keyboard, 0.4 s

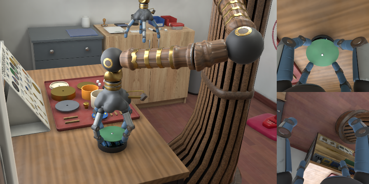R 48 521 2017, 0 100 0, 9 0 -100, 195, tips 0 -110 179, 109 0 179, 0 109 179, -109 0 179. L -70 621 981, 0 100 0, 77 0 -64, 101, tips 0 58 178, 60 0 179, 0 -62 179, -60 0 179. Base. Camera 681, 2 42 91, 100 -4 0

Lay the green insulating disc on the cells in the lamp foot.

L> f10 w1 x15
